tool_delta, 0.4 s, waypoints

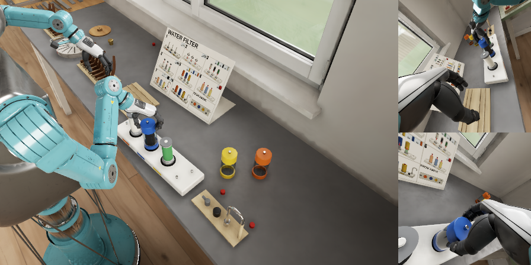R -191 792 777, 0 100 1, 100 0 -1, 53, tips 15 10 124, 25 78 125, 7 78 126. L -419 714 1027, 0 100 0, -98 0 18, 62, tips 15 -8 125, 24 -85 126, 6 -85 126. Base. Camera 948, 0 73 68, 100 0 0

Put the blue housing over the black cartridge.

R498498501500498500513t500492500i499510500m500510500 L500500500t500500500i500499500m500500500 B500500500
